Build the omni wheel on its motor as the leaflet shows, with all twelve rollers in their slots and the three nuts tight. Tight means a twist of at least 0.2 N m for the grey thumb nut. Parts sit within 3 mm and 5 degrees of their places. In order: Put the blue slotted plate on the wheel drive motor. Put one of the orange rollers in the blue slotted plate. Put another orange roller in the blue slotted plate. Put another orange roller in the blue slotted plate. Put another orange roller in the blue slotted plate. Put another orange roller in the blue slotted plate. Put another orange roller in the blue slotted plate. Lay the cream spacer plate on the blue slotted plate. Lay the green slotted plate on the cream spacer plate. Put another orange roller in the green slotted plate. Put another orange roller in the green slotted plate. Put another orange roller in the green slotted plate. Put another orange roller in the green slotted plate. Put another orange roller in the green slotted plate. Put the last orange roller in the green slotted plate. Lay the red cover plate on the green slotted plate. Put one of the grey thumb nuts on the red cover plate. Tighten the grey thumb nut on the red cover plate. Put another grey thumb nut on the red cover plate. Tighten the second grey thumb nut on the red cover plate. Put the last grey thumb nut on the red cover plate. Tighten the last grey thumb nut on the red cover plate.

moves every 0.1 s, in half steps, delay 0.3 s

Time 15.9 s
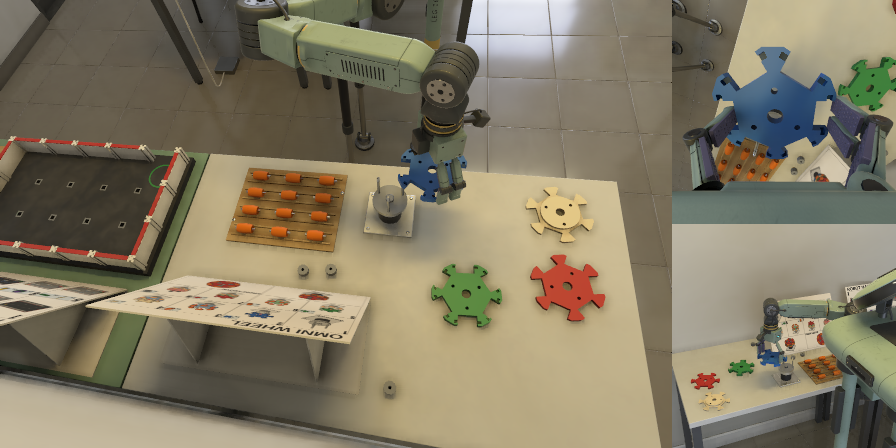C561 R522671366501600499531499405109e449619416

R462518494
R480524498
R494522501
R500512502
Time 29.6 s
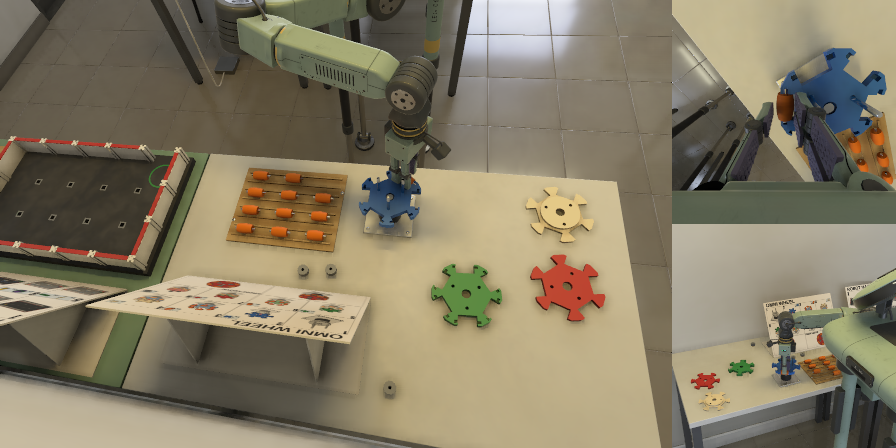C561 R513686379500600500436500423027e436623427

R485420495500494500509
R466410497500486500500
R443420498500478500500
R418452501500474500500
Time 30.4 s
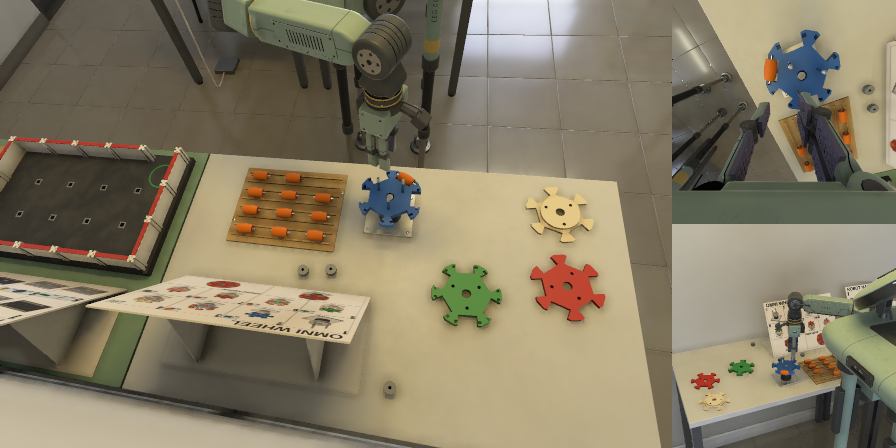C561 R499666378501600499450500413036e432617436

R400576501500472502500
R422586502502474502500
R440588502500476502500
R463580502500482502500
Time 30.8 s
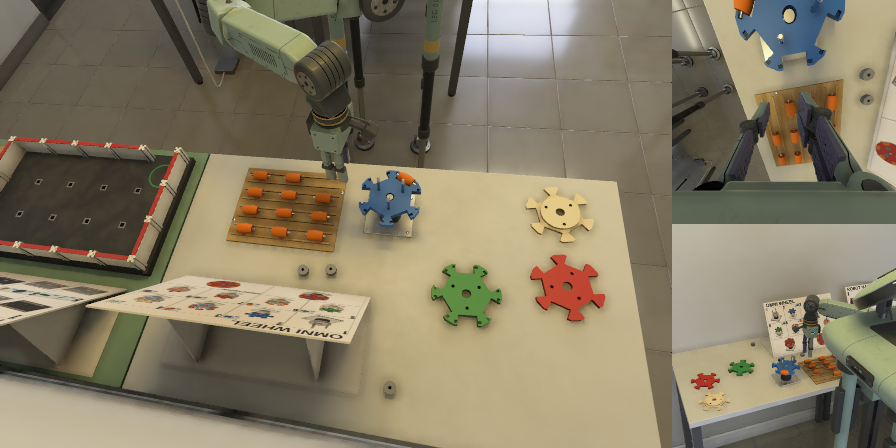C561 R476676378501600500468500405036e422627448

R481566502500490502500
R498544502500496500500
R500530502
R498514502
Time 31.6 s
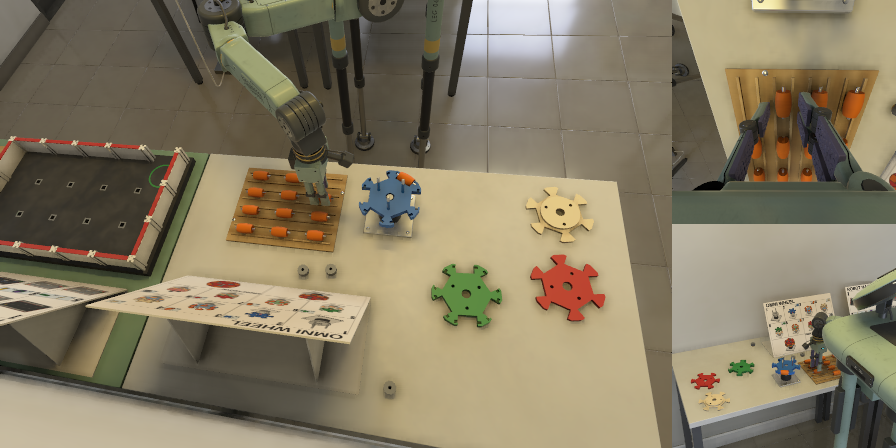C561 R464698378500600500484500401036e417641455

R500518502
R500524502
R500522500
R500514500
R500506500500500500464
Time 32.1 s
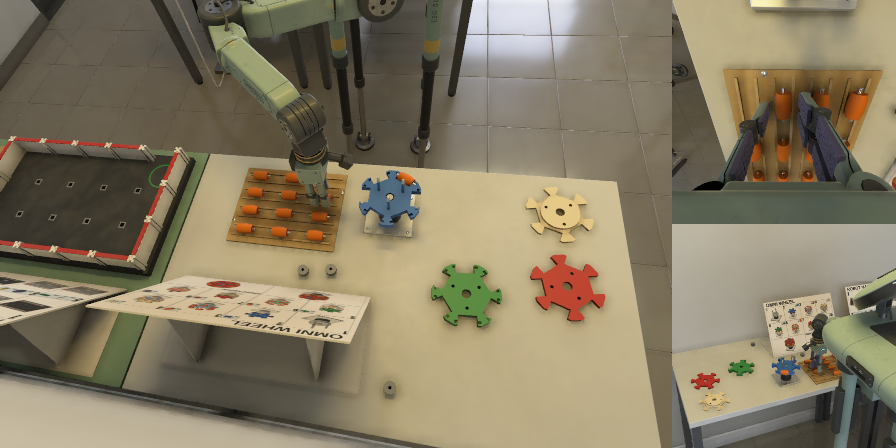C561 R465700379500600500484500401036e417642455

R500502500
hold
hold
hold
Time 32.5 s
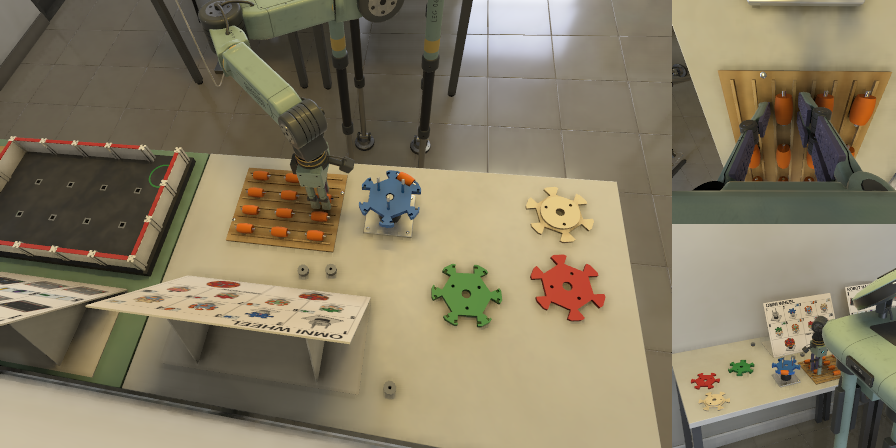C561 R464703379500600500484500401033e417644455

hold
hold
hold
R500496500
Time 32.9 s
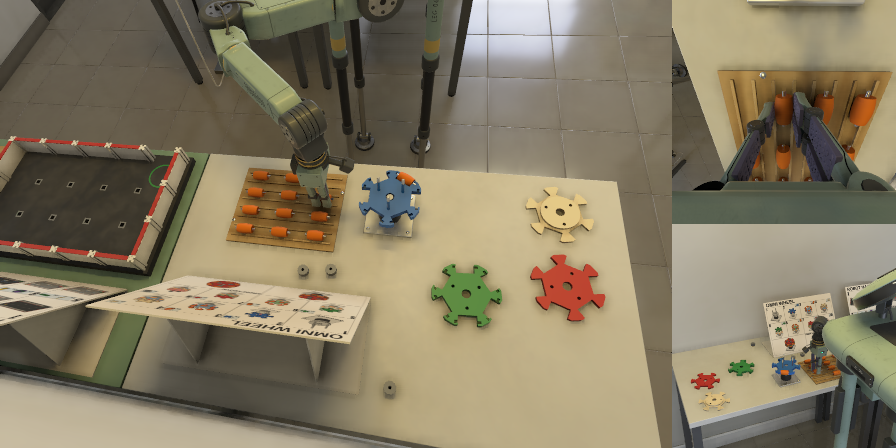C561 R464703379500600500484500401023e417644455

R500486500
R503472497
R517448487500496500500
R538430475500490500500
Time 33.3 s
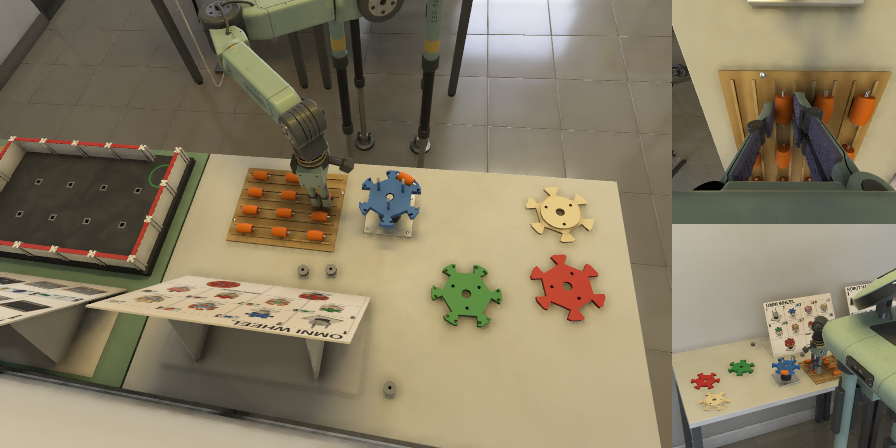C561 R465703379500600500484500401022e417644455

R560416459500482500500
R574416450500478500500
R584416450500474500500
R587422455500474500500
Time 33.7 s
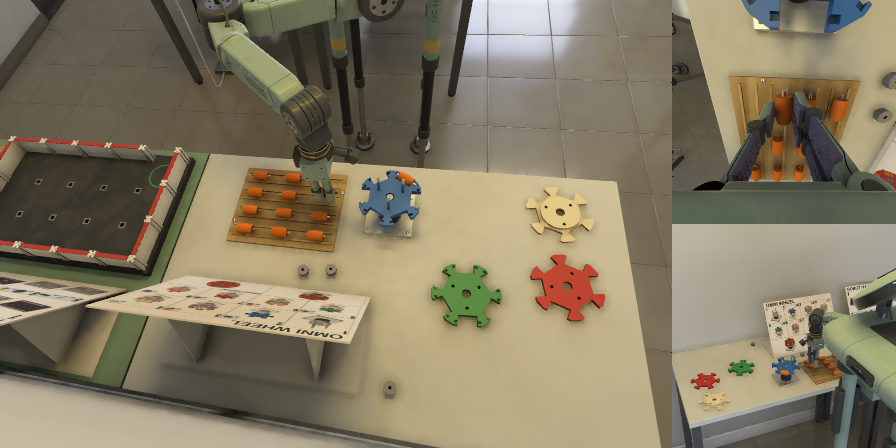C561 R470691375500600500488500401022e418638452

R593428454500472500500
R594444452498474500500
R592466450498472500500
R577494453500474500500
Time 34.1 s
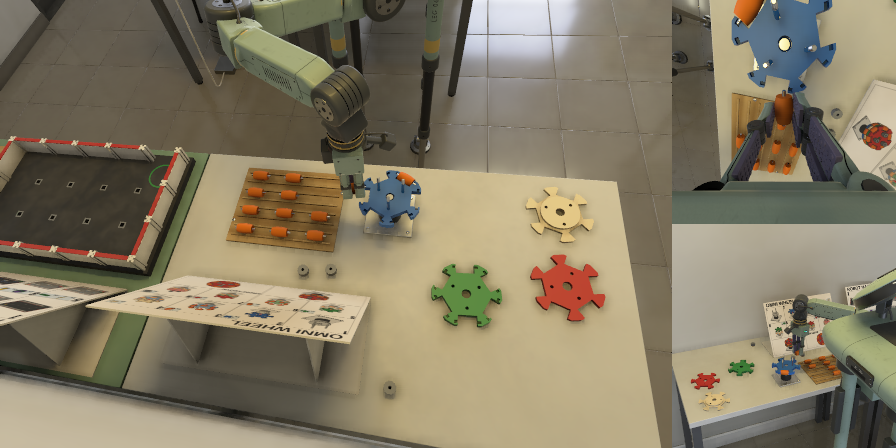C561 R487674365500600500506500400022e428629435

R555530465500476500500
R536556477498478500500
R517564489498484500500
R507554495498492500500
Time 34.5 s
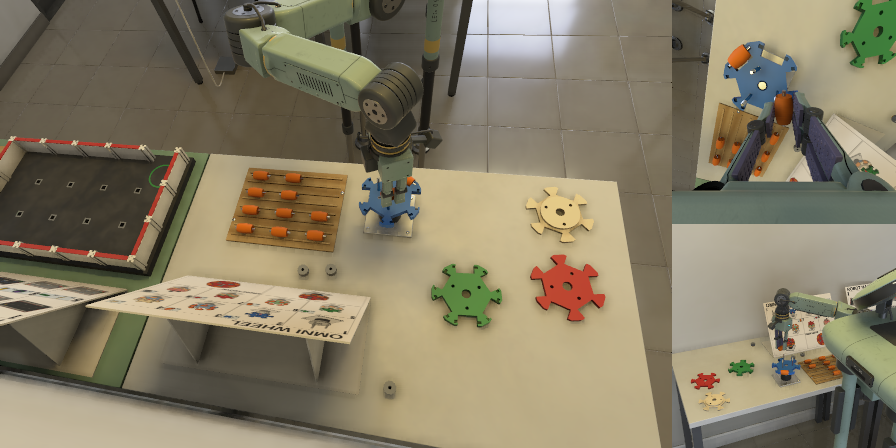C561 R504669355500600501525501403022e442625420

R502540498
R500526500
R500512500
hold
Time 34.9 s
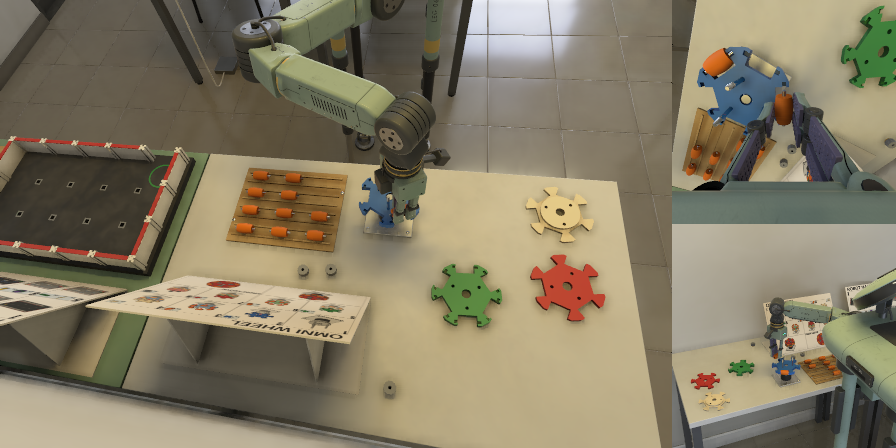C561 R508681353500600500534500406022e444631416

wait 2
R500502500
R500504500500498500500
R500508500e501512496
R500510500
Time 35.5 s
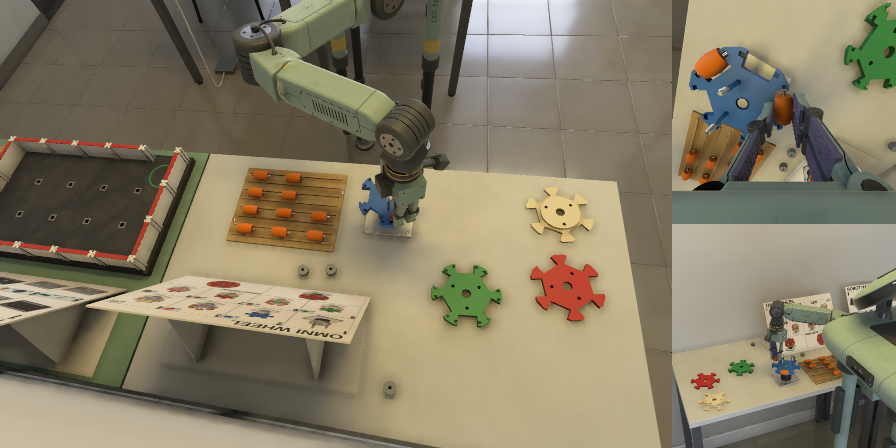C561 R508683353500600500534500406022e444632416

R500512502
R502512502
R502510500
hold
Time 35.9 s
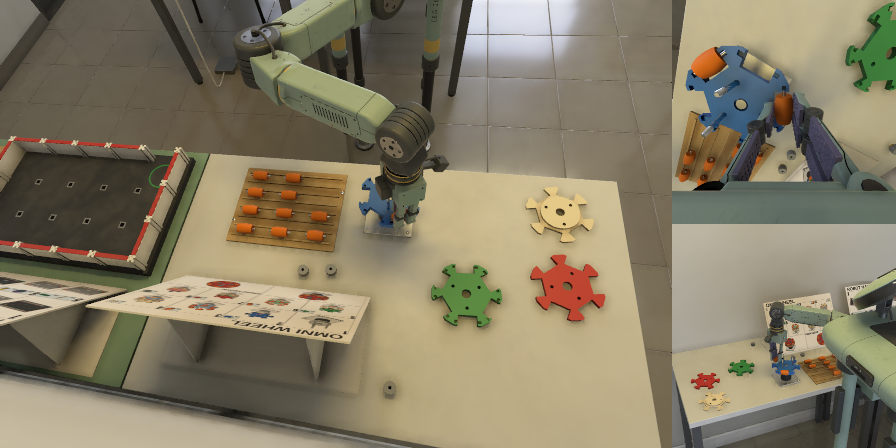C561 R508685353500600500535500406022e444634416

hold
R500502500500500500514
R500502500500500500505
hold
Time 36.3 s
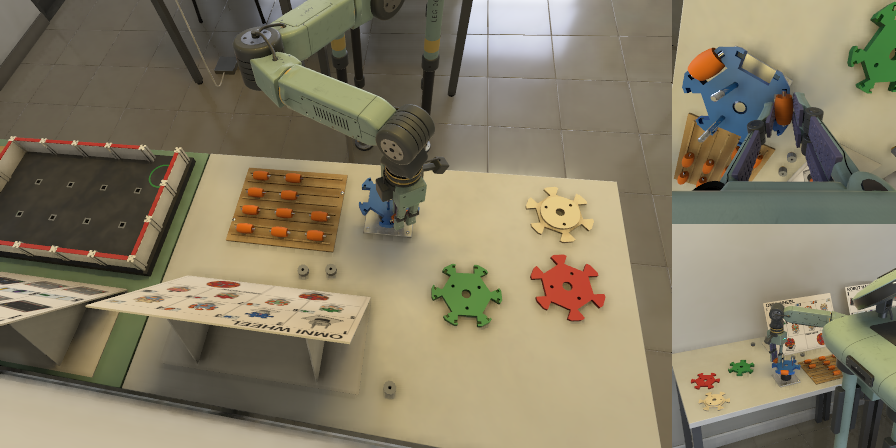C561 R508686353500600500535500406022e444635416

hold
R500498500
R500484500
R498464500500502500500
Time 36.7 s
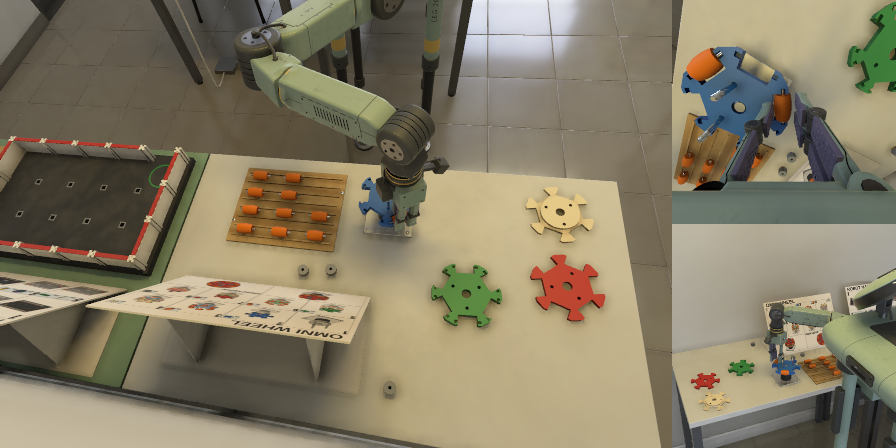C561 R508686353500600500535500406027e444635416

R493432503500506500500
R483412505500510500508
R459410512500516500500
R431424518500522500500
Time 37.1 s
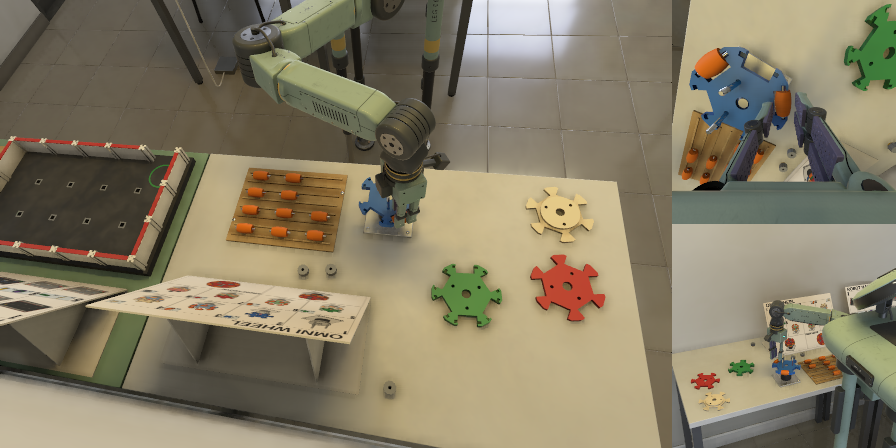C561 R508681353500600500534500406028e444633416

R402460528500526500500
R386498535500528500500e438482579
R378528536502528500500e436488589
R387546531502526500500e445506578
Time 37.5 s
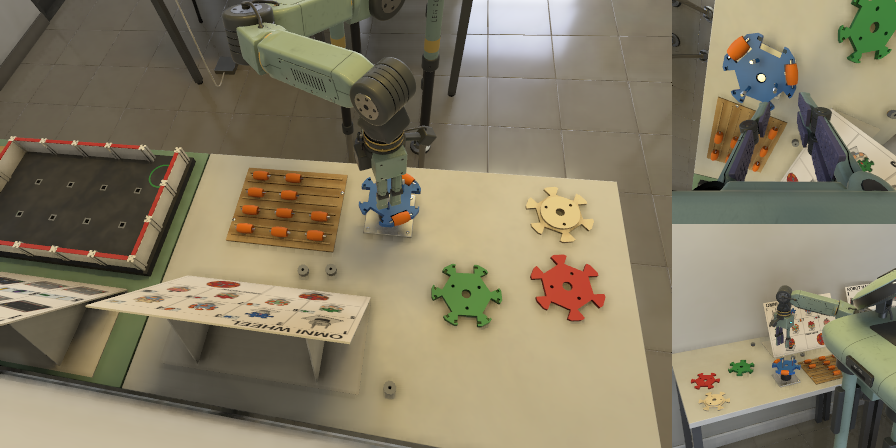C561 R498664356500600499522499403036e441625421

R400570528502526500500
R413588525500528500500
R439598518500526500500
R465592513500522500500
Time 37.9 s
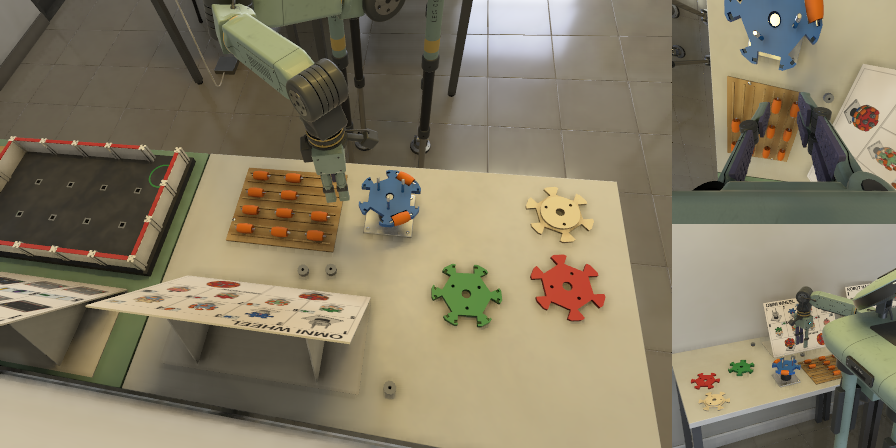C561 R474671363500600500503500400036e429623437

R484580507500514500500
R495562505500508500500
R500542502
R500526500
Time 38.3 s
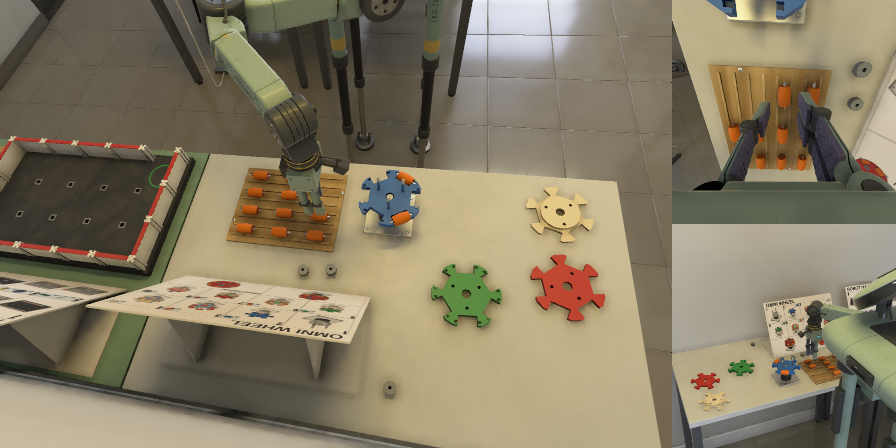C561 R463690367500600500486500401035e422632446

hold
hold
hold
R500508498
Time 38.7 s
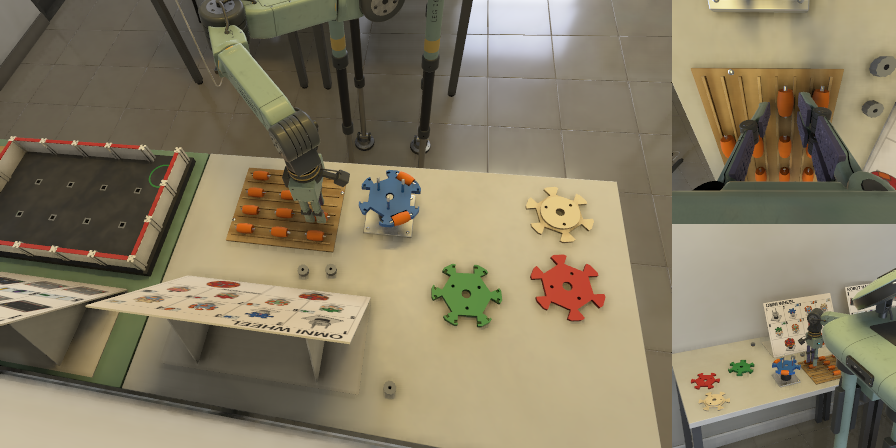C561 R462698367500600500483500401036e420637447

R498518498
R498524498
R498522500
R498514500
R498508500500500502465
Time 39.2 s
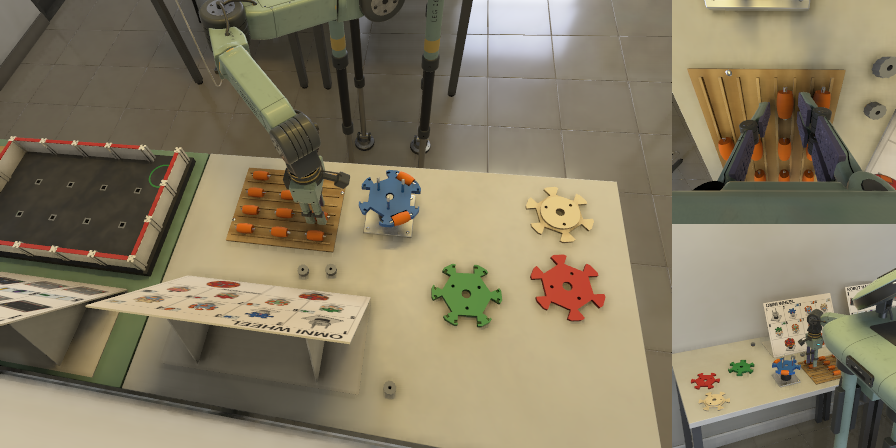C561 R462700367500600500484500401036e420638447

hold
R500500500500500500500
hold
R500500500
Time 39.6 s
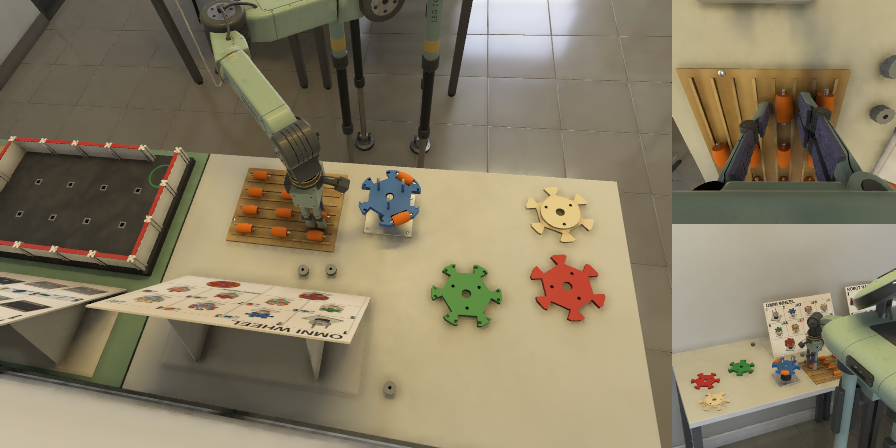C561 R462703366500600500484500401035e420639447

hold
hold
hold
R500498500
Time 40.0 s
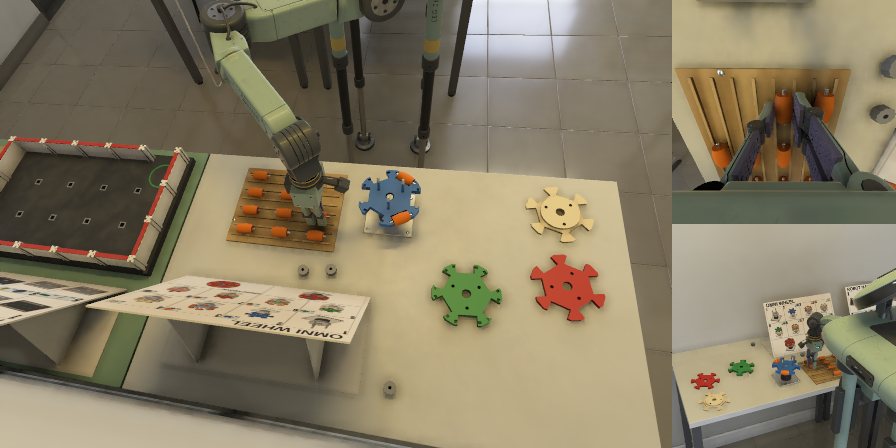C561 R462703366500600500484500401023e420639447

R500488500
R502472498500502500500
R513448495500510500500
R529430490500518500500
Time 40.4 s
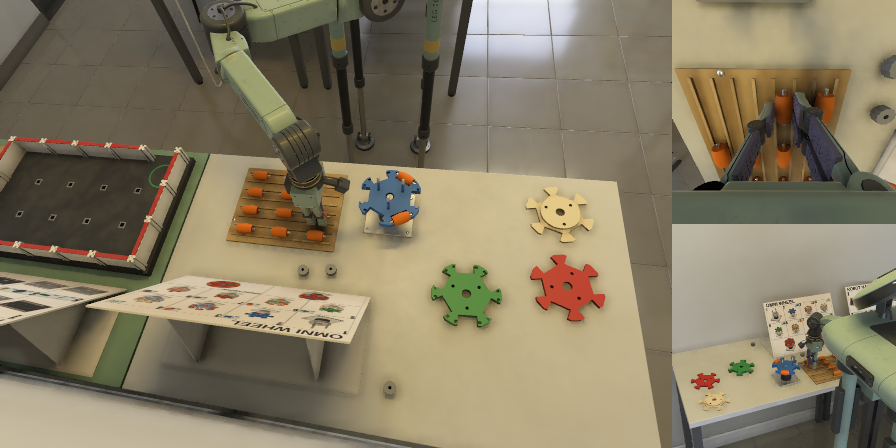C561 R462703366500600500484500401022e420639447

R559422480500528500500
R583426473500536500500
R594438469500538500500
R594450471500540500500
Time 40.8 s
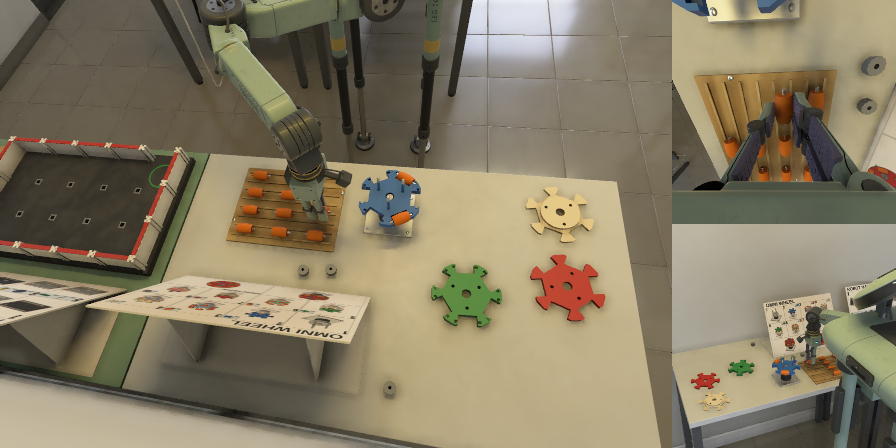C561 R465694365500600500477500403022e422634445

R581470474500538500500
R569484476500536500500
R547506481500526498500
R529522490500514498500
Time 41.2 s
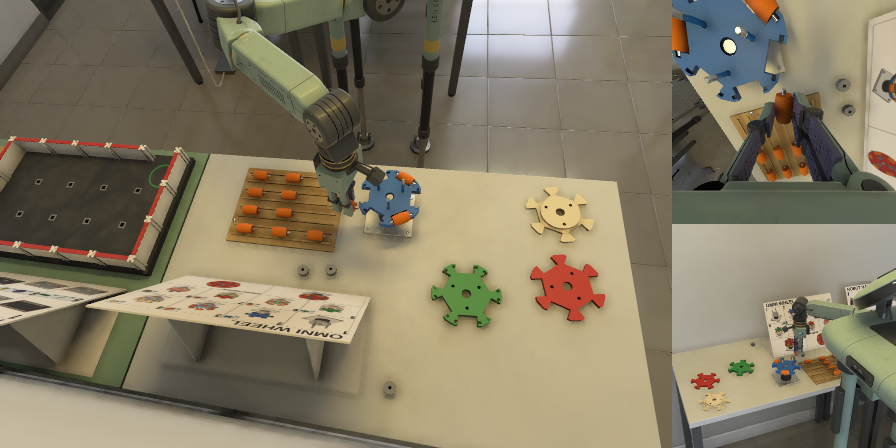C561 R483681360499600500452500412022e431626433

R513528499498506500500
R504522501
R500512500
hold
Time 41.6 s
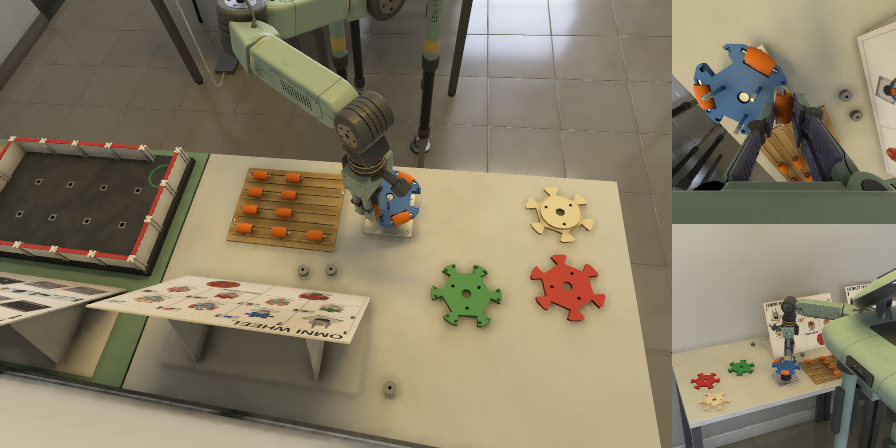C561 R493681356500600501437501423022e437624426

hold
hold
R500500502
R498502502
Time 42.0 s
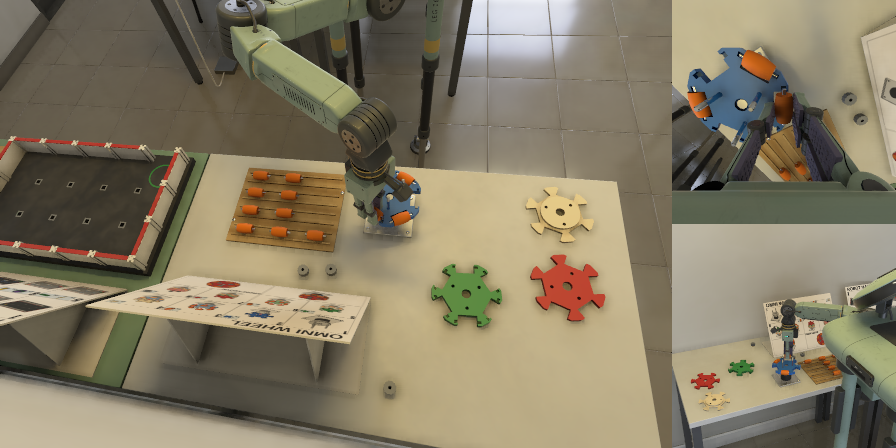C561 R494684356500600500436500423022e437625426

R498504502500498500500
R498506502
R498510500
R498512498
R498512498
hold
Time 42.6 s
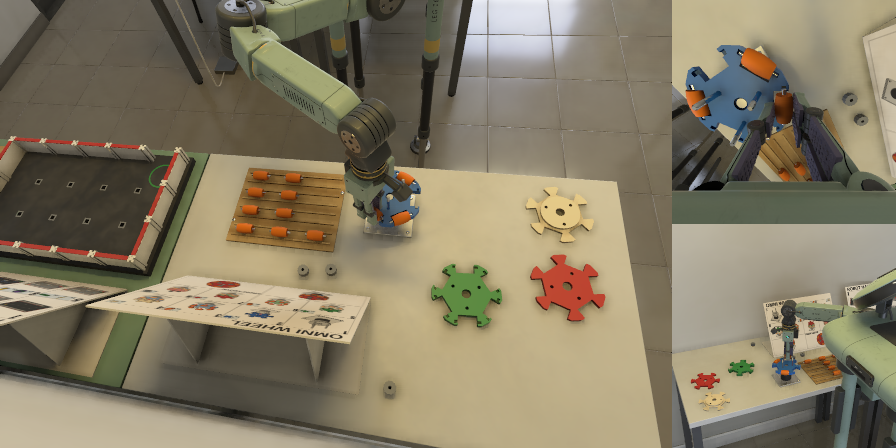C561 R493684356500600500437500423022e436625426

R500500500
hold
hold
hold
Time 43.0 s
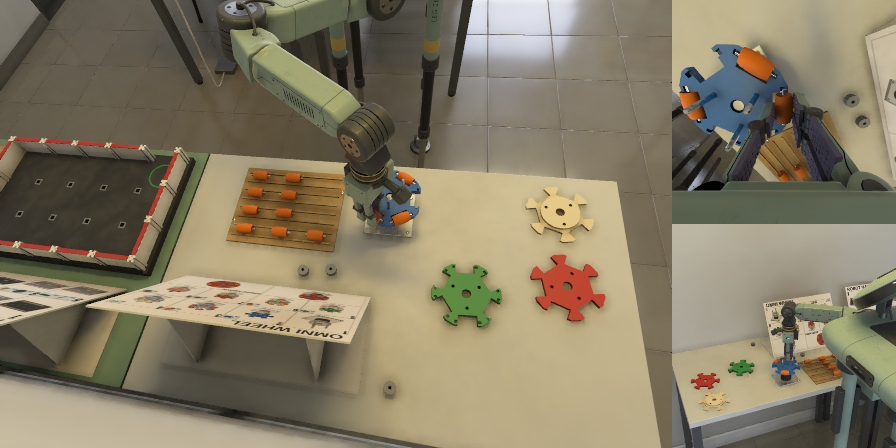C561 R493686356500600500437500423022e436626426

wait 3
R500502500
R502502500
hold
hold
R502502502
hold
hold
R500500498
hold
hold
